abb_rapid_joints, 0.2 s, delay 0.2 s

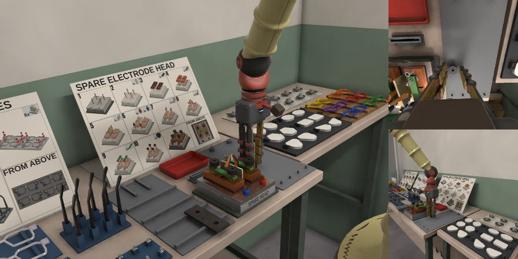R joints 0 32 32 77 0 38 -27, 663 0 857, 0 0 -100, 44 -90 0, 34. Torso joints 259. Base. Camera -192 401 1342, 89 -25 -38, -29 -96 -5
MoveAbsJ [0.1,32.3,32.3,77.4,0.2,37.7,-26.6], vmax, fine, tool0;
g_MoveTo 34.0;
Set_torso [259.0];
Set_base [0.0,0.0,0.0];

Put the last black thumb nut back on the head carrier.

MoveAbsJ [0.0,32.4,32.2,77.2,0.2,38.0,-26.5], vmax, fine, tool0;
g_MoveTo 15.0;
